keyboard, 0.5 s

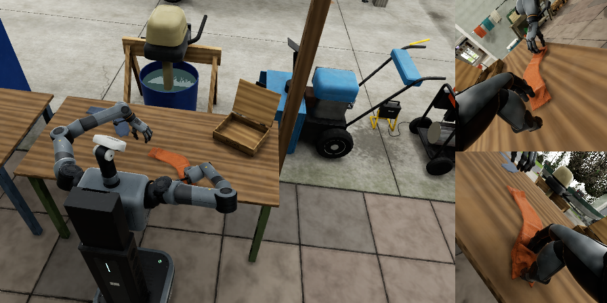R -109 1501 1189, -1 100 5, -22 -5 97, 44, tips 17 16 124, 26 77 125, 6 77 125, -15 77 121. L -404 1427 1429, 3 100 -1, -96 3 28, 46, tips 17 -16 124, 26 -78 125, 6 -78 125, -15 -78 121. Base. Camera 1524, 5 72 69, 100 -7 0

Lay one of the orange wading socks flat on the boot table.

R> f6 L> x1
